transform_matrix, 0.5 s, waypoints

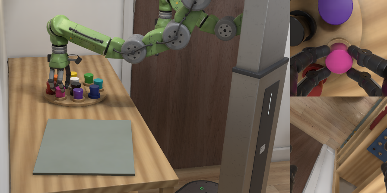R 410 -97 140, 0 0 -100, 0 100 0, 126, tips 18 -74 147, 18 74 147, -18 74 147, -18 -74 147. L 541 435 64, 0 0 -100, -42 91 0, 23, tips 19 20 146, 18 -20 145, -18 -19 145, -18 20 145. Base. Camera -798 1705 802, 54 -75 -39, -80 -60 5
right matrix: -1.000 0.000 -0.001 0.410 0.000 1.000 -0.001 -0.097 0.001 -0.001 -1.000 0.140; gripper: 0.126; thumb: 0.018 -0.074 0.147; index: 0.018 0.074 0.147; middle: -0.018 0.074 0.147; ring: -0.018 -0.074 0.147
left matrix: -0.908 -0.418 -0.001 0.541 -0.418 0.908 -0.001 0.435 0.002 -0.001 -1.000 0.064; gripper: 0.023; thumb: 0.019 0.020 0.146; index: 0.018 -0.020 0.145; middle: -0.018 -0.019 0.145; ring: -0.018 0.020 0.145
base: 0.000 0.000 0.000

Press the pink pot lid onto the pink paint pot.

right matrix: -1.000 0.000 0.000 0.410 0.000 1.000 0.001 -0.097 0.000 0.001 -1.000 0.140
left matrix: -0.909 -0.417 0.001 0.531 -0.417 0.909 -0.007 0.416 0.002 -0.007 -1.000 0.134; gripper: 0.047; thumb: 0.019 0.033 0.146; index: 0.018 -0.033 0.146; middle: -0.018 -0.034 0.146; ring: -0.018 0.033 0.147
base: 0.000 0.000 -0.001
